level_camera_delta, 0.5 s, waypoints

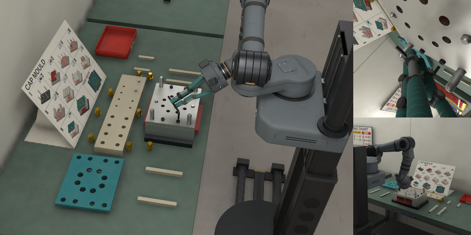R 40 1168 1282, -82 50 -28, 45 87 21, 11. Base. Camera 1304, 3 70 72, 100 -4 0

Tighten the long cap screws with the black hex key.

R500493625501446501489 B500500500
